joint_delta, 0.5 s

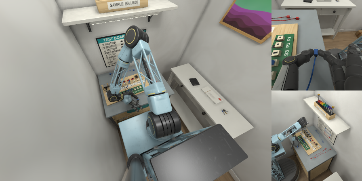R joints 8 63 41 133 108 -83 111, 392 9 59, -13 -78 -62, -99 16 0, 9, tips 0 -20 175, 30 108 171, 0 12 178, -30 106 171. Torso joints 613. Base. Camera 5 178 901, 50 -20 -84, -37 -93 0

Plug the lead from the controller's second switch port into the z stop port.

R620413531568454572443491t500506498i500500500m500489495r500501499 T499 B500500500
